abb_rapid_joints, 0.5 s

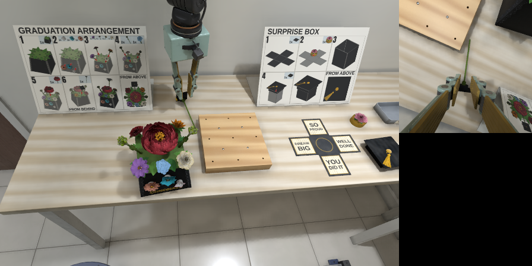R joints -10 53 100 1 27 -51, 817 146 91, 0 1 -100, -88 48 0, 28. Torso joints 244. Base. Camera 340 -270 671, 50 35 -80, 63 -77 6
MoveAbsJ [-10.4,53.0,99.9,0.8,27.0,-51.4], vmax, fine, tool0;
g_MoveTo 27.8;
Set_torso [244.4];
Set_base [0.0,0.0,0.0];

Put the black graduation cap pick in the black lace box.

MoveAbsJ [-10.3,56.4,99.6,-0.1,23.8,-50.7], vmax, fine, tool0;
